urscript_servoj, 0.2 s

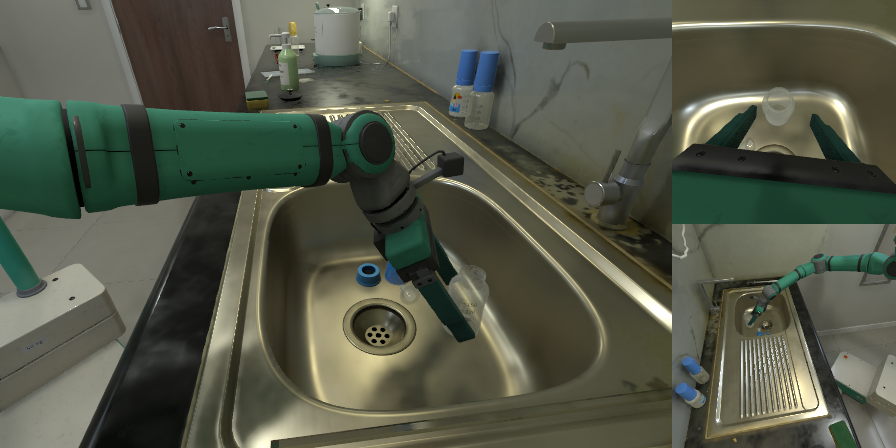R joints 6 75 -98 76 -129 55 51, 756 422 64, 46 29 -84, 53 -85 0, 100. Camera 858 30 441, -53 65 -54, 78 62 -2
servoj([0.1020, 1.3012, -1.7114, 1.3226, -2.2433, 0.9643, 0.8867])
rq_move(56)

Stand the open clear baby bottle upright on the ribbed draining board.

servoj([0.0794, 1.3015, -1.7055, 1.2954, -2.2403, 0.9603, 0.8829])
